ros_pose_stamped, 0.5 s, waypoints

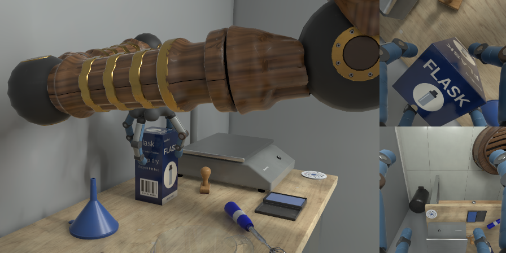R 523 -489 429, 0 0 -100, 0 100 0, 195, tips 0 -110 179, 109 0 179, 0 109 179, -109 0 179. L 790 312 153, 25 -15 -96, -68 -73 -7, 120, tips 0 71 179, 69 0 179, 0 -69 179, -69 0 179. Camera -282 546 422, 94 -29 -19, -29 -96 2
right_pose: {position: {x: 0.5234, y: -0.4894, z: 0.4289}, orientation: {x: 0.000, y: -1.000, z: 0.001, w: 0.001}}
right_gripper: {position: 0.1954}
right_thumb: {thumb_x: 0.0000, thumb_y: -0.1096, thumb_z: 0.1789}
right_index: {index_x: 0.1094, index_y: -0.0001, index_z: 0.1790}
right_middle: {middle_x: 0.0000, middle_y: 0.1094, middle_z: 0.1790}
right_ring: {ring_x: -0.1094, ring_y: -0.0001, ring_z: 0.1790}
left_pose: {position: {x: 0.7895, y: 0.3119, z: 0.1530}, orientation: {x: 0.918, y: -0.368, z: 0.147, w: 0.020}}
left_gripper: {position: 0.1203}
left_thumb: {thumb_x: 0.0000, thumb_y: 0.0707, thumb_z: 0.1793}
left_index: {index_x: 0.0693, index_y: 0.0000, index_z: 0.1788}
left_middle: {middle_x: 0.0000, middle_y: -0.0693, middle_z: 0.1788}
left_ring: {ring_x: -0.0692, ring_y: 0.0000, ring_z: 0.1788}

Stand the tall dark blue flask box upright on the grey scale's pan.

right_pose: {position: {x: 0.5236, y: -0.4894, z: 0.4289}, orientation: {x: 0.000, y: -1.000, z: 0.000, w: 0.000}}
left_gripper: {position: 0.1030}
left_thumb: {thumb_x: 0.0000, thumb_y: 0.0611, thumb_z: 0.1793}
left_index: {index_x: 0.0602, index_y: 0.0000, index_z: 0.1788}
left_middle: {middle_x: 0.0000, middle_y: -0.0602, middle_z: 0.1788}
left_ring: {ring_x: -0.0601, ring_y: 0.0000, ring_z: 0.1788}
